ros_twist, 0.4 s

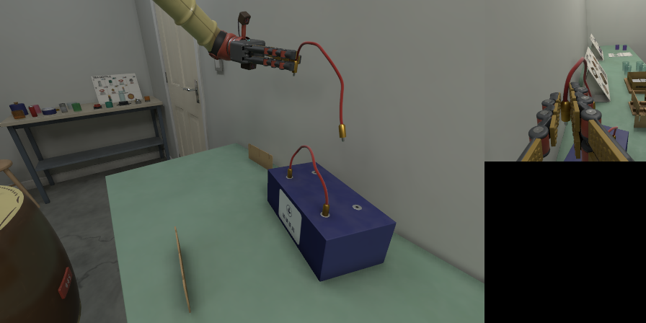R 784 93 412, 39 -91 -15, -92 -39 -7, 11. Base. Camera 446 -439 433, 31 85 -43, 93 -36 -4

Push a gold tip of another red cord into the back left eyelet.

twist: {linear: {x: 0.081, y: -0.095, z: -0.034}, angular: {x: -0.21, y: 0.03, z: -0.05}}
gripper: {position: 0.006}
cmd_vel: {linear: {x: 0.000, y: 0.000}, angular: {z: 0.000}}
